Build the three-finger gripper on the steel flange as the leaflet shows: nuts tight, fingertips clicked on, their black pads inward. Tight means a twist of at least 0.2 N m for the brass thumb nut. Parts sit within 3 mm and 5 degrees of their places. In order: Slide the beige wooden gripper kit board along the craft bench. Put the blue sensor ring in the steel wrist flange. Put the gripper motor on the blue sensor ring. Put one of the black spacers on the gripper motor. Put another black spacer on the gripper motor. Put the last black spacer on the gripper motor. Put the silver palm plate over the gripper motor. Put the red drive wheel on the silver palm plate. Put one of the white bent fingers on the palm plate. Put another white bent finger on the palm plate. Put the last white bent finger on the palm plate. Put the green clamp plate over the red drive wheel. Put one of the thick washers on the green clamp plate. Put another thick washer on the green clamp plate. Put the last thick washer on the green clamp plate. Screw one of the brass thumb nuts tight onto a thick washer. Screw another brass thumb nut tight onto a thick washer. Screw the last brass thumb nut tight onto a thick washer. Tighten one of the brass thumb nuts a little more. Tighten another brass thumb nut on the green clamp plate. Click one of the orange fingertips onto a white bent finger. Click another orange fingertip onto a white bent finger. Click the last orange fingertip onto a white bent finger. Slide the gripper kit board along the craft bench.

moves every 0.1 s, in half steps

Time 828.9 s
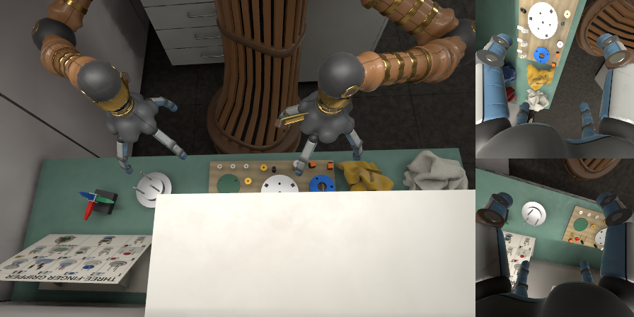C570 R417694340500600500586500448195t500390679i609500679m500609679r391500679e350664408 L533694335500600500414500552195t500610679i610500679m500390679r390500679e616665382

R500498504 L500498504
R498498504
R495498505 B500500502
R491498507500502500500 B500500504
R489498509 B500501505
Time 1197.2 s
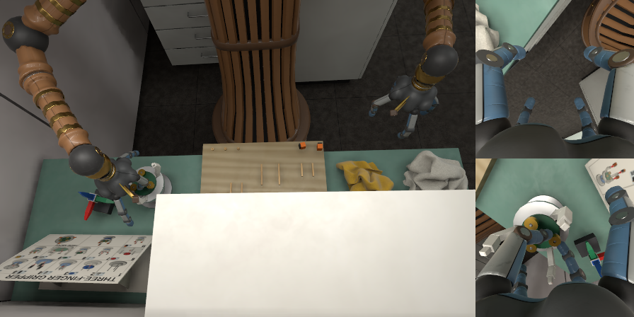C570 R383746317500600500400500506019t500481678i621500674m501519678r379500675e332660406 L613753380500600500400500502150t500585679i585500679m500416679r416500679e631688483

R500496502500590502500t500507497i497500502m499490495r501500500
R500498502498566500500t500502499i502500499m500498499r497500499
R500498502498528500500t500499500i504500498m500501500r496500498
R500498502500466502500t500499500m500501500e493478491
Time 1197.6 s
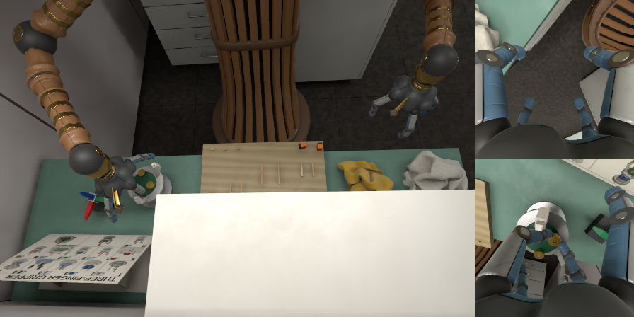C570 R383745317500600500409500541022t500479679i621500674m501521678r377500674e333666409 L613752380500600500400500502150t500585679i585500679m500416679r416500679e631688483

R500498502500420502500t500498500m499502500
R500498502500404500500t500498499m500503499e488454482
R502500502502402500500
R500498502500402500500t500499500i505500498m500502500r496500498
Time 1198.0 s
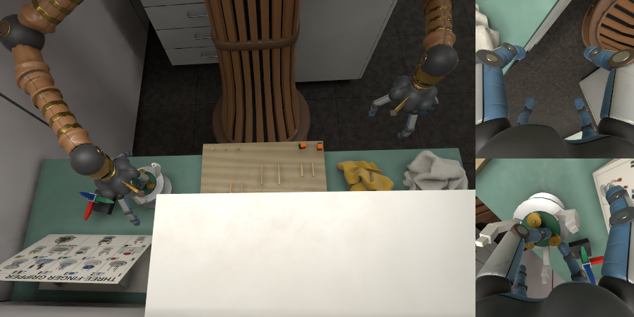C570 R383746317499600500402499478027t500477678i622500674m501523678r376500673e331657405 L613753380500600500400500502150t500585679i585500679m500416679r416500679e631688483

R500498502500402498500t500499500i513500492r487500492e494464487
R498498502500402498500t500499500i516500490r485500490
R500498502500404500500t500499500i515500489m499501501r489500491e498466482
R502498502500404500500i511500492r492500493
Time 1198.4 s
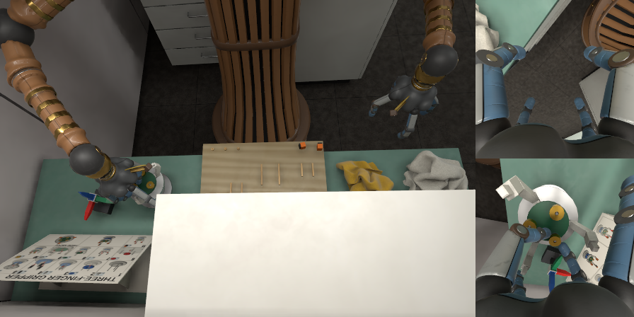C570 R383746317500600500452500412029t500476678i640500662m500525678r361500664e330649403 L613752380500600500400500502150t500585679i585500679m500416679r416500679e631688483

R502498502500410500500t500503501i507500494m500498501r492500493
R500498502500434500500m500495500e500476488
Rt500505500m500495500
R500498502500532500500t500505500m500494500
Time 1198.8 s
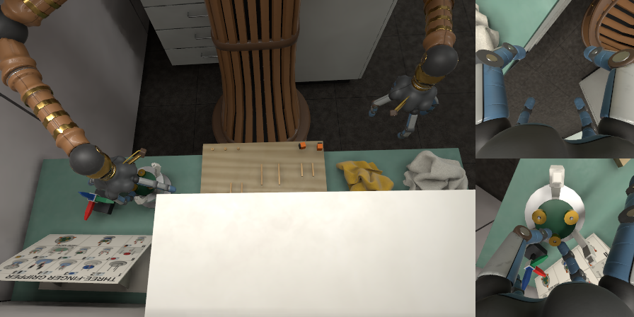C570 R383745317500600500486500401023t500479680i645500658m500522680r354500658e329644401 L613753380500600500400500502150t500585679i585500679m500416679r416500679e631688483

R500498502500580500500t500504498i499500501m500495497r501500501
R500498502500598500500t500508495i493500506m500489493r507500506e502532512
R500500502500598500500t500510493m499484490
R502498502500598500500i492500506m498486492r508500506e507534509
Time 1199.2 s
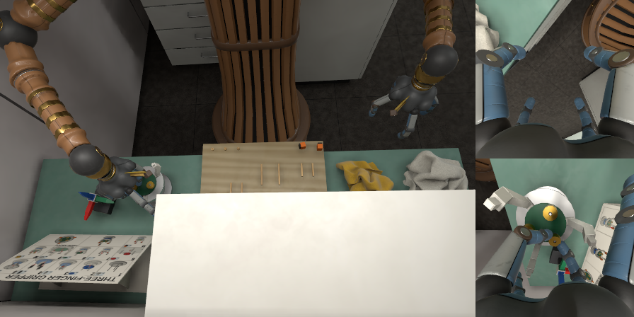C570 R383746317500600500429500429019t500480678i640500662m501519678r359500662e330651403 L613752380500600500400500502150t500585679i585500679m500416679r416500679e631688483

R500498502500598500500t500510495i492500506m498486493r508500506
R500498502498598500500i492500506r508500506e507534511
R502496502498598500500i492500505r508500505
R500498502500596500500i492500505r508500505e511536507
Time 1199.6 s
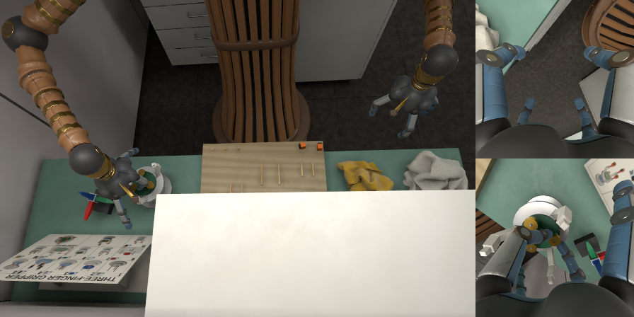C570 R383746317501600500400501507019t500481678i629500670m500519678r370500670e331659407 L613752380500600500400500502150t500585679i585500679m500416679r416500679e631688483

R500498502500588500500t500507496i496500502m499491495r504500502
R500498502500566502500t500501499i503500498m500498499r497500498
Rt500499500i506500497m500501500r494500497
R500498502500468500500t500499500m500501500e495480489
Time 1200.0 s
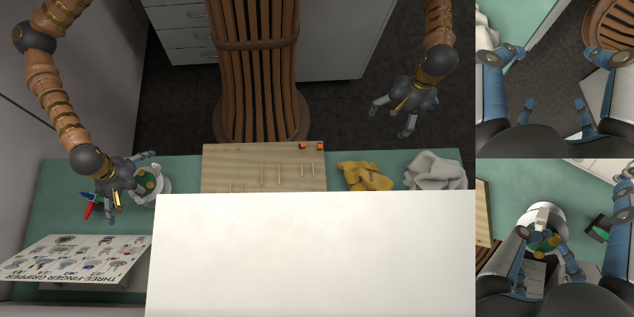C570 R383745317500600500409500541022t500479679i633500668m501520679r367500668e333665408 L613753380500600500400500502150t500585679i585500679m500416679r416500679e631688483

R500498502500420500500t500498500m500502500
R500498502500402500500t500498500m500502500r501500500e490458485
R502500502500400500500t500498499i499500500m500503499r499500499
R500498502500402500500r500500499e492462485
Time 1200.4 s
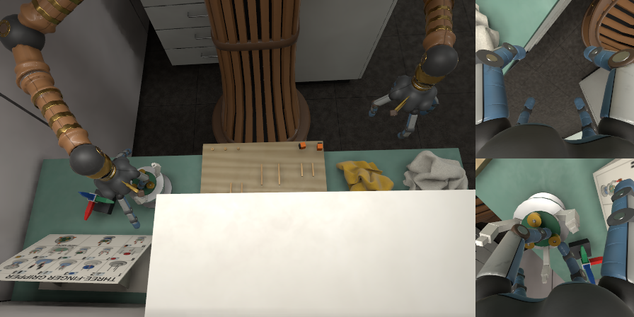C570 R384746317500600500405500468027t500476678i632500669m500523678r367500668e331657405 L613753380500600500400500502150t500585679i585500679m500416679r416500679e631688483

R500498502500404500500t500499500i507500495m500502500r494500495
R500496502500404498500i511500492r491500493e496466485
R500498502500402498500t500499501i510500492m500501501r490500492
R500500502500402500500r493500494e498466484
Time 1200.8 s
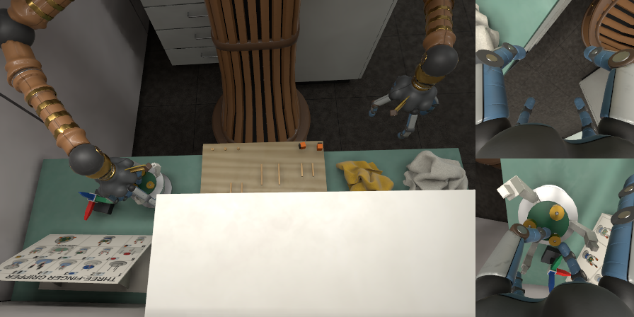C570 R383746317500600500452500412030t500475679i642500661m500525678r358500661e330649403 L613753380500600500400500502150t500585679i585500679m500416679r416500679e631688483

R502500502500412500500t500504500i505500496m500498501r495500496
R500496502500436500500t500505500m500496500
R500498502500460500500t500506500m500495500
R500498502500482500500t500502500m500495500
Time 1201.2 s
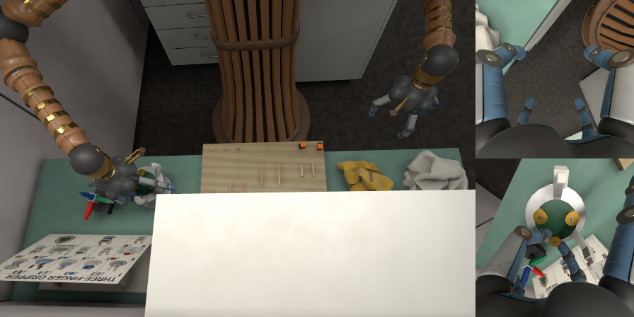C570 R384746317500600500495500400023t500479680i646500658m500522679r354500657e329645401 L613753380500600500400500502150t500585679i585500679m500416679r416500679e631688483

Rt500503498i500499500m500495498r501500501
Rt500507495i496500504m500489493r505500504
Rt500512493i493500506m500484490r507500506
R500498502500512500500t500511494i492500506r508500506e500498498
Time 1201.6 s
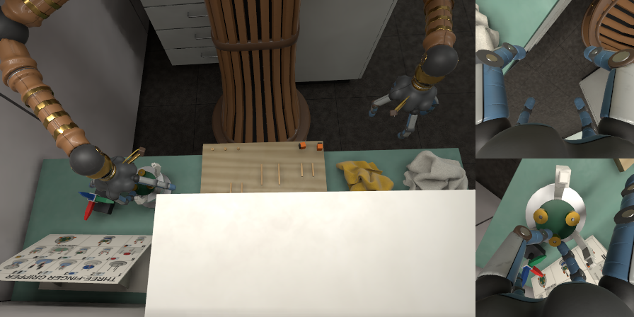C570 R383746317500600500493500400021t500480678i641500662m500520678r359500662e329645401 L613753380500600500400500502150t500585679i585500679m500416679r416500679e631688483

R500498502500550500500i492500506r508500506
R500498502500584500500i492500506r508500506e503524506
R500496502500596500500i492500505m498486492r508500505
R500496502498598500500i492500505r508500505e505530509
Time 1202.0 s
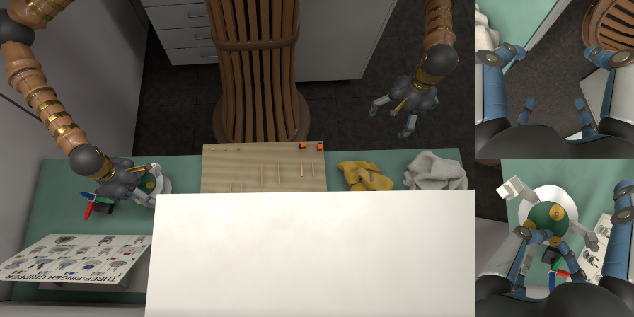C570 R383746317500600501436500423019t500480678i630500670m502519678r370500669e330649402 L613752380500600500400500502150t500585679i585500679m500416679r416500679e631688483

R502498502498598500500i492500505m496486493r508500505
R502496502500598500500i492500505r508500505e507534509
R500496502500598500500i492500504r509500505
R500498502500596500500e509536509
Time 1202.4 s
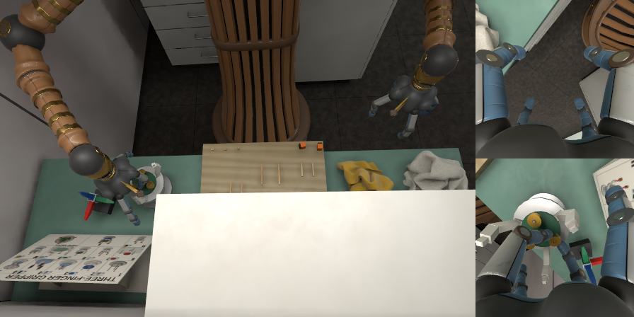C570 R383746317501600500401501488019t500481678i620500675m501519678r380500675e331657406 L613753380500600500400500502150t500585679i585500679m500416679r416500679e631688483

R500498502500596502500i496500502r504500502
R500498502500590502500t500507497m498491495r501500500e511534507
R500498502500566500500t500502499i501500500m500498499r499500499
Rt500499500i502500499m500501500r498500499
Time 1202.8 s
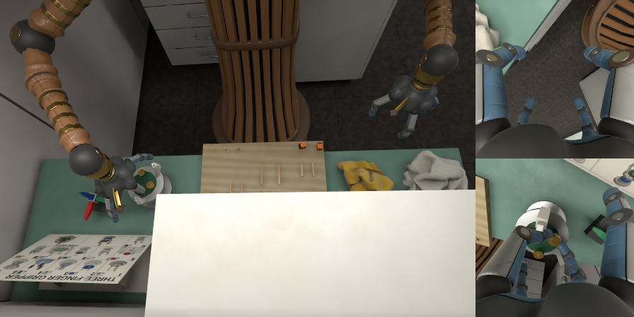C570 R383746317501600501410500544021t500480679i619500676m501520678r381500676e333664408 L613752380500600500400500502150t500585679i585500679m500416679r416500679e631688483

R500498502498468500500m500502500r498500499
R500498502498420502500t500498500m500502500e490464487
R502498502500402502500t500498500m500502500
R500498502500402500500t500499499e492458483
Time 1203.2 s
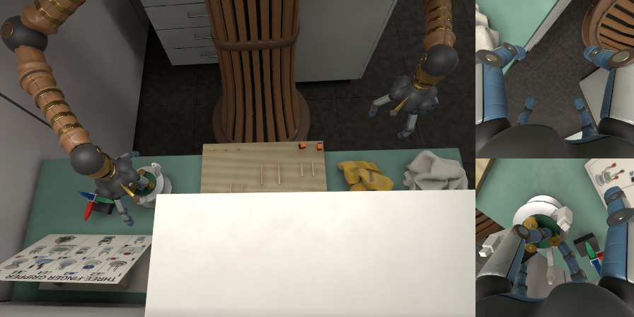C570 R384746317500600500401499487026t500477679i620500675m501522678r380500675e331659406 L613753380500600500400500502150t500585679i585500679m500416679r416500679e631688483

R500498502500402498500t500499499i506500497m500502500r494500497
R500498504500402500500t500499500i515500491m499502500r486500492e494462485
R500500504500404500500i516500490r484500490
R500498502500404500500t500499501i514500490r484500489e498466482
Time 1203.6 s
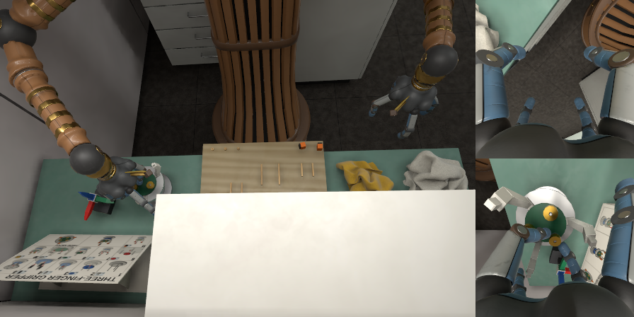C570 R383746317500600500436500423029t500476679i635500666m500524678r365500666e330651403 L613753380500600500400500502150t500585679i585500679m500416679r416500679e631688483

R500498502502402500500i511500491r488500491
R500496500500410500500t500503500i509500492m500497500r491500493
R500498502500436500500t500505500i506500495m500496501e499480490
Rt500505500
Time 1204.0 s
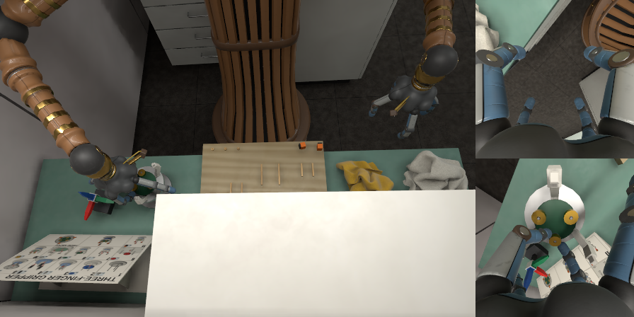C570 R383746317499600500489500401024t500479679i646500657m500522679r356500659e329644401 L613753380500600500400500502150t500585679i585500679m500416679r416500679e631688483

R500498502500532498500t500505500m500495500
R500498500500580498500t500503498i499500501m500494497r499500499e503526508
R500500502500596500500t500507495i495500505m499489493r502500502
R500500502500598502500t500511493i493500506m499484490r506500505e505532509
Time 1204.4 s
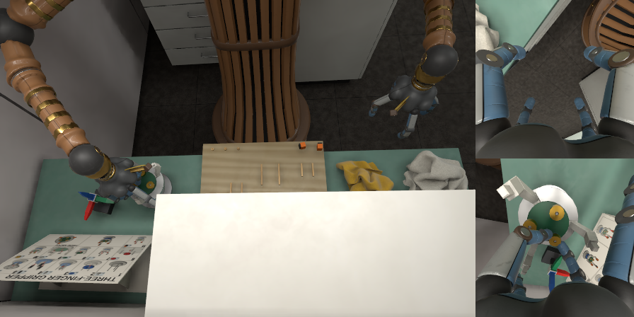C570 R383745317500600500444500417020t500480679i645500658m501520678r357500660e330649403 L613752380500600500400500502150t500585679i585500679m500416679r416500679e631688483

R502498502500598500500i492500507m499486492r509500507
R502498502500598500500i491500507r509500507e507534509
R500498502498598500500i493500505r506500504
R500498502498596502500i494500504r503500502e509534509
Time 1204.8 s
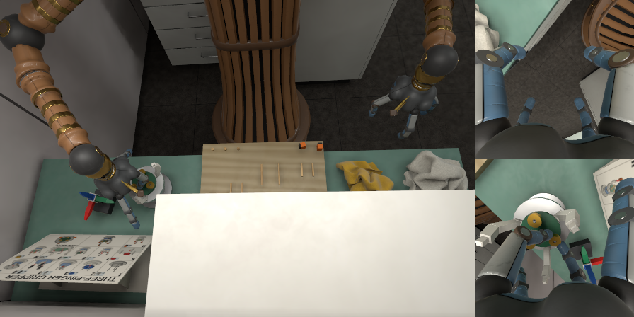C570 R383746317500600500402501479019t500481678i633500668m501519678r369500670e331657406 L613752380500600500400500502150t500585679i585500679m500416679r416500679e631688483

R500496500500596502500i495500503m498486493
R500498500500590500500t500507497i498500501m499491496e511534505
R500498502500566500500t500502499i502500499m500498499
Rt500499500i504500498m501500500
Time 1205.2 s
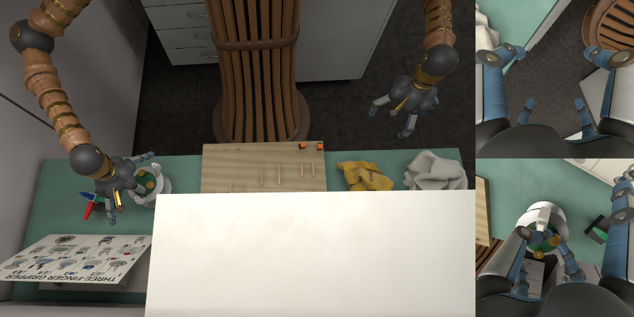C570 R383746317500600500410500544020t500480679i632500669m501520678r373500672e333664408 L613753380500600500400500502150t500585679i585500679m500416679r416500679e631688483

R500498502500468500500t500499500m501501500
R500498502500420500500t500498499m500502499e492466487
R500500502500404500500t500498499m500503499
R500498502500402500500e490458485
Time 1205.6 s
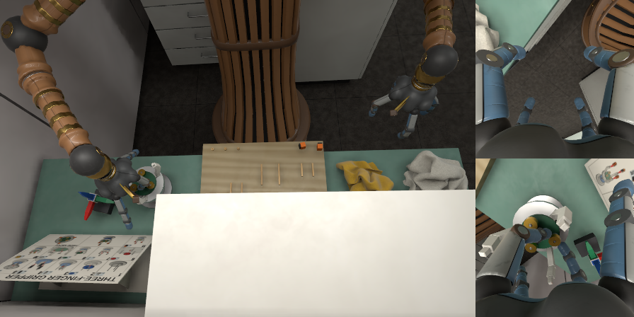C570 R383746317500600500401500488026t500477678i631500669m501523678r373500672e332659406 L613753380500600500400500502150t500585679i585500679m500416679r416500679e631688483

R500498502500402500500t500499500m500501500
R500498502500402500500i505500496m500501501r492500494e494462485
R502498502500402498500t500498501m499501501r489500492
R500498502500402498500i513500490m499501501r491500494e498466484
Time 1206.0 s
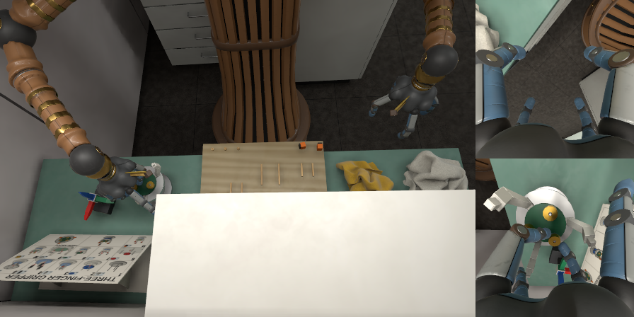C570 R384746317500600500437500422029t500476678i633500669m500524678r368500669e330650403 L613752380500600500400500502150t500585679i585500679m500416679r416500679e631688483

R500500504500404500500r486500489
R500498502500412500500t500503500i512500490m500497500r488500489e498470488
R500498502500434500500t500505500m500495500r491500492
R500496502500460500500t500505500m500495500
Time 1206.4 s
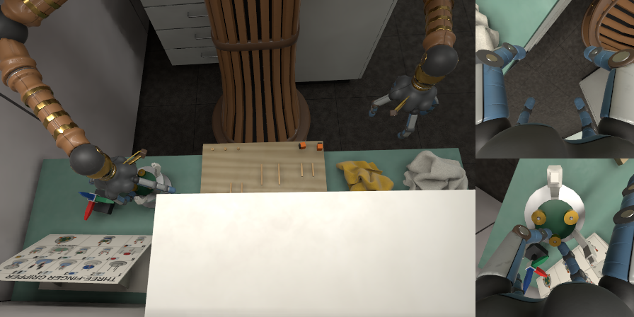C570 R383746317500600500490500400024t500479679i645500659m500522679r355500658e329644401 L613753380500600500400500502150t500585679i585500679m500416679r416500679e631688483

R500498502500482500500t500505500m500498500
Rt500503498i499500500m501494497r501500501
Rt500506495i496500503m501488493r507500506
Rt500510493i492500506m501483490r507500506
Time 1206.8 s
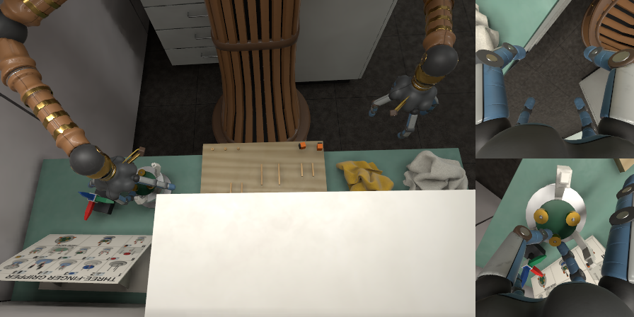C570 R383746317500600500495500400021t500480678i639500664m499521679r358500661e329644400 L613753380500600500400500502150t500585679i585500679m500416679r416500679e631688483

R500498502500514500500i493500506r508500506
R500496502500550500500t500510495i495500504m501485492r508500506e501512504
R500496502500584500500i497500502r508500506
R502496502498596500500i497500502r508500505e503530510
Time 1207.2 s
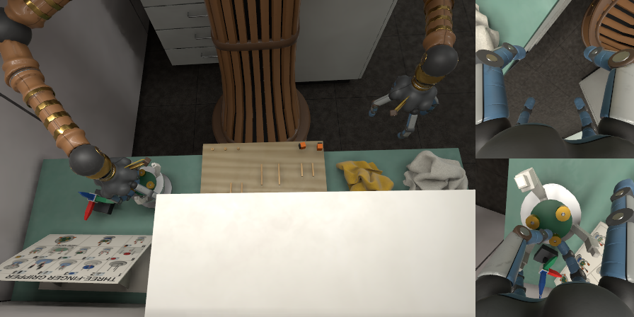C570 R383746317500600500452500412019t500480678i631500670m502519678r367500668e330647402 L613752380500600500400500502150t500585679i585500679m500416679r416500679e631688483

R502498502498598500500m497486492r508500505
R502498502500598500500i497500502r508500505e505532509
R502498500500598500500r508500505
R502498500500596500500r509500505e509536509
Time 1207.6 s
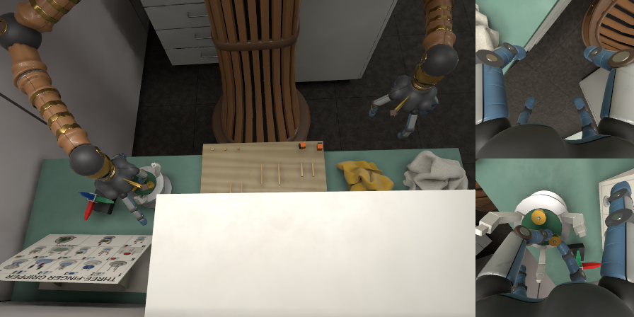C570 R383746317500600500405500469019t500480678i628500672m500519678r377500674e330654404 L613752380500600500400500502150t500585679i585500679m500416679r416500679e631688483

R500496502500596500500
R500496502500598500500e511536507
R500498502498590502500t500506497m499491496r501500500
R500498502498566502500t500502499m500498499r499500499e507524505
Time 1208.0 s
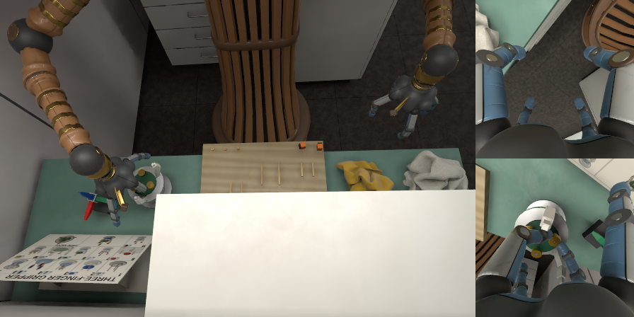C570 R383746317500600500407500538020t500480678i628500672m500520678r382500676e333663407 L613752380500600500400500502150t500585679i585500679m500416679r416500679e631688483

Rt500499500m500501500r498500499
R500498502500468500500t500499500m500501500r498500499
R500498502500420500500t500498500m500502500e492464485
R500498502500402500500m500502499
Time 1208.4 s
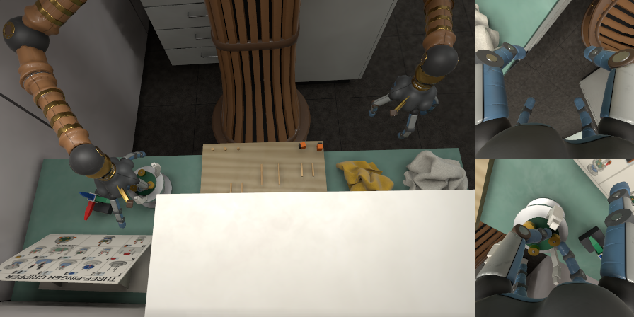C570 R383746317500600500400500506025t500477679i628500672m500522678r380500675e332660407 L613752380500600500400500502150t500585679i585500679m500416679r416500679e631688483

R500498502500400500500t500499499
R501500504500402500500e494462483
R500498502500404500500t500499500i507500495m500502501r489500494
R500498502500404500500t500498501i510500493r484500490
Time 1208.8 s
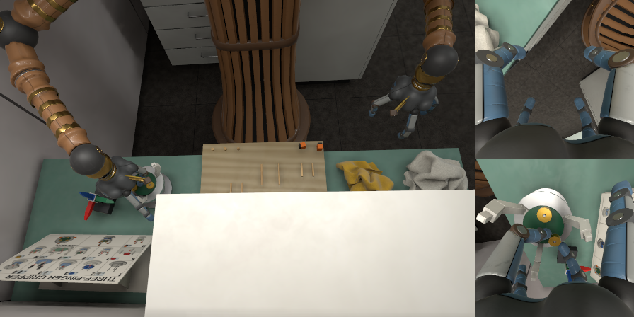C570 R383746317500600500423500436027t500477678i631500669m500523678r374500672e330652404 L613753380500600500400500502150t500585679i585500679m500416679r416500679e631688483

R500498502500402500500i510500493m500502501r484500489e498466484
R500498502502402500500i509500493r486500490
R500498502502412500500t500503500i509500492m500497500r488500491
R500500502500436500500t500504500m500496500e499480490
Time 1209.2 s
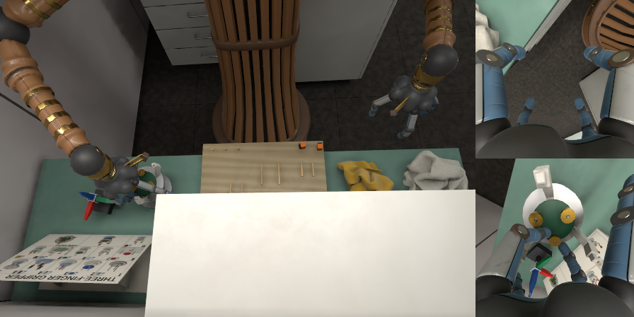C570 R383746317500600500482500402027t500477679i642500661m500523679r356500659e330645401 L613753380500600500400500502150t500585679i585500679m500416679r416500679e631688483

Rt500505500m500495500
R500496502500532498500t500505500m500495500
R500498502500580498500t500502499m500496498e503526508
R500498502500596500500t500506496i501500499m499490494r503500503
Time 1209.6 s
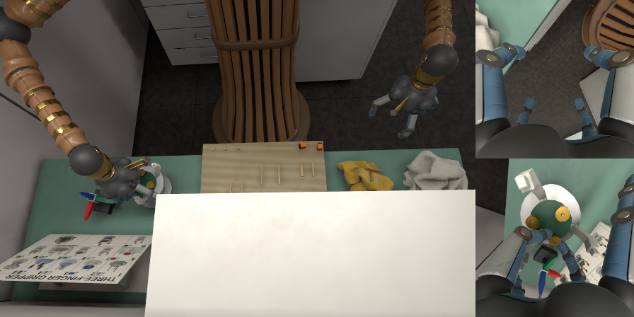C570 R383746317500600500452500412021t500479679i642500661m501520679r354500658e329646402 L613752380500600500400500502150t500585679i585500679m500416679r416500679e631688483

R500498502500598502500t500510494i497500503m499485491r507500506e505532509
R502500502500598500500t500510494i493500505r508500506
R502498502498598500500t500510495i492500506r508500506e504534513
R500498502498598500500i492500506m499486493r508500506
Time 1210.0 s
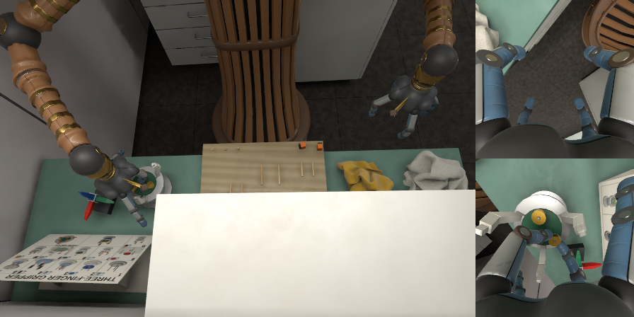C570 R383746317500600500405500469019t500480678i634500667m501519678r364500665e330654405 L613753380500600500400500502150t500585679i585500679m500416679r416500679e631688483

R500498502500596500500i492500505r508500505e509534507
R500498502500596500500i494500504r508500505
R500498502500590502500t500507496i499500500m499491495r503500502e511534507
R500498502500566502500t500502499i504500498m500498499r496500498
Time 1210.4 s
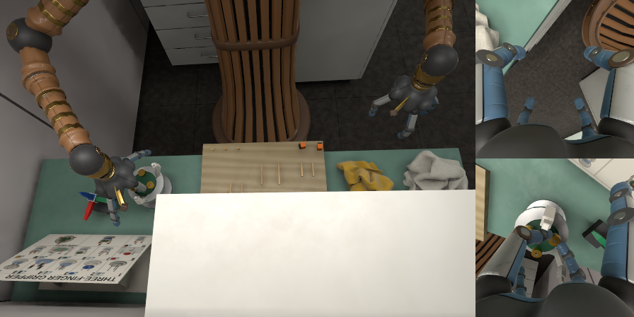C570 R383746317500600500407500538019t500480678i628500671m501519678r371500670e332662407 L613752380500600500400500502150t500585679i585500679m500416679r416500679e631688483

Rt500499500i505500497m500501500r495500497
R500498502500468500500i503500498m500502500
R500498502500420500500t500498500m500502500e492466485
R500500502500402500500t500498499m500502499r499500499
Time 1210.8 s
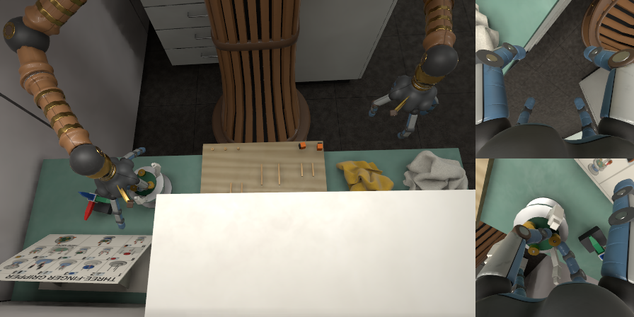C570 R383746317500600500400500506025t500477679i632500669m501522678r366500667e332660406 L613753380500600500400500502150t500585679i585500679m500416679r416500679e631688483

R500498502500402500500t500498499m500502499e492458483
R502498502500404500500
R500498502500402500500i506500496m500502501r495500496e494462485
R500498504500402498500t500499501i509500493r492500494
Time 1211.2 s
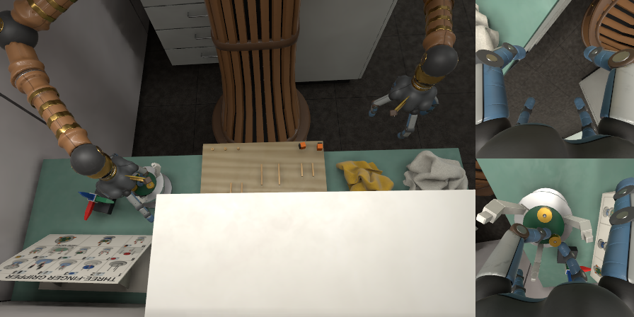C570 R383746317499600500418500443027t500476678i634500668m501523678r365500666e330652403 L613753380500600500400500502150t500585679i585500679m500416679r416500679e631688483

R500496502500404498500i510500492m500502501r491500493e496464485
R500498502500404500500i508500494r493500495
R500498500500410500500t500503500i506500495m499497500r495500496
R500498502500434500500t500505500m499496500
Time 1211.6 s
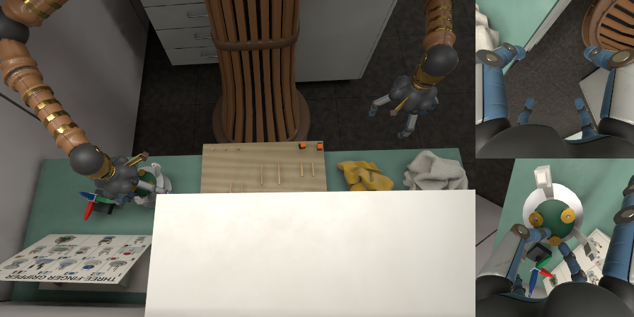C570 R383746317500600500483500402027t500477679i645500658m500523679r354500658e329645401 L613753380500600500400500502150t500585679i585500679m500416679r416500679e631688483

R500498502500460500500t500505500m500496500e501486490
Rt500505500m500496500
R500498502500496500500t500503498m500496498
R500500502500500500500t500507496i497500503m500490495r503500503
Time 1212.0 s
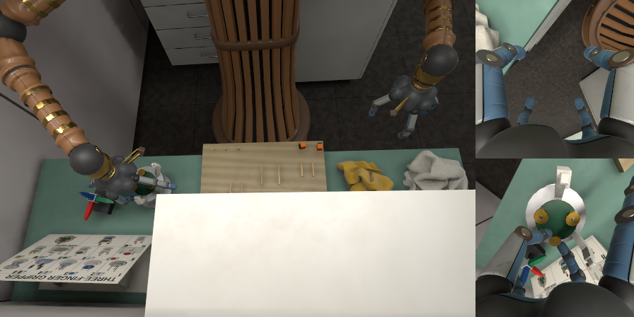C570 R383746317500600500495500400022t500479679i646500658m499521679r354500658e329643400 L613752380500600500400500502150t500585679i585500679m500416679r416500679e631688483

Rt500510494i492500506m501484491r508500507
Rt500510494i491500508r509500508
R500498502500502500500t500511494i492500506m501484492r509500507
R500498502500530500500i492500506r509500506
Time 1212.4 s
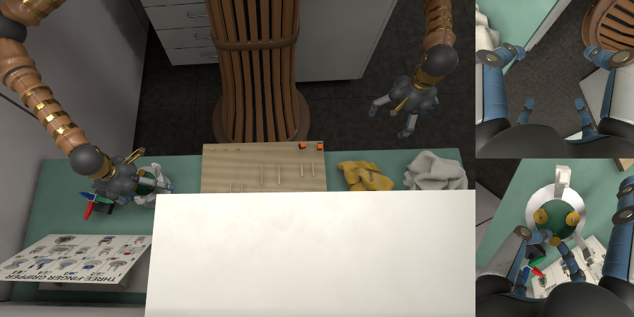C570 R383746317500600500491500400020t500480678i636500666m500520678r365500666e329643400 L613752380500600500400500502150t500585679i585500679m500416679r416500679e631688483

R500498502500570500500i492500506r507500505e503520504
R500498502500592500500i492500505m499485492r508500505
R502498502500598500500i493500504m497486492r508500505e505532509
R502498502498598500500
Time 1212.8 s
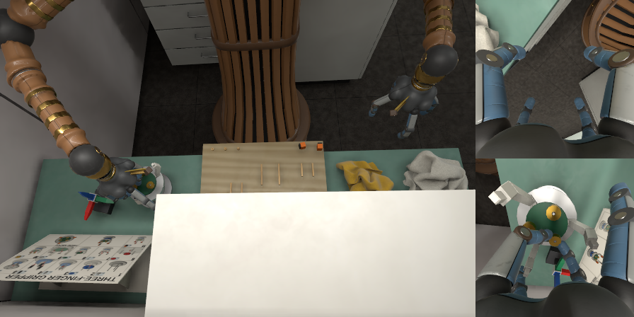C570 R383746317500600500429500430019t500480678i626500672m502519678r374500673e330649403 L613752380500600500400500502150t500585679i585500679m500416679r416500679e631688483

R502498502498596500500i495500503m496486492r505500502e505532509
R500498502500596500500i494500503r503500502
R500498500500598500500r504500502e509536507
R500498502500598500500
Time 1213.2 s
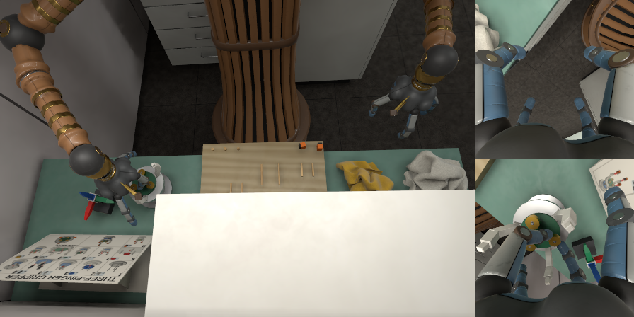C570 R383746317500600500400500497019t500480678i620500675m501519678r379500675e331657405 L613752380500600500400500502150t500585679i585500679m500416679r416500679e631688483

R500496502500596502500t500510495i497500501m497487493r501500500e511536509
R500498502500578502500t500504498i499500500m499494497
R500498502500552500500t500500499i502500499m500501500r498500499
R500498502500498500500t500499500e499494496
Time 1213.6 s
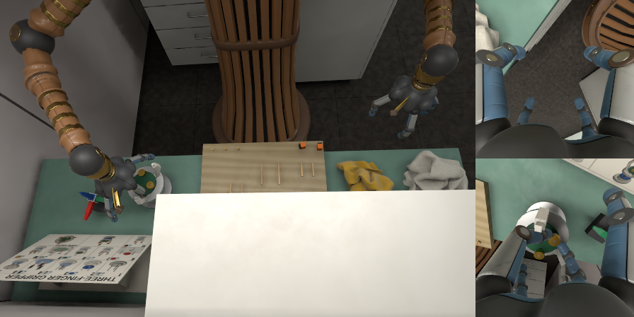C570 R383746317501600500410500544022t500479678i619500675m501520678r379500675e333664408 L613753380500600500400500502150t500585679i585500679m500416679r416500679e631688483

R502498502500438500500t500499500m500502500e492468487
R502498502500408500500t500498500m500502500
R500498502500402500500m501502500e492462485
R500498502500402500500t500498500
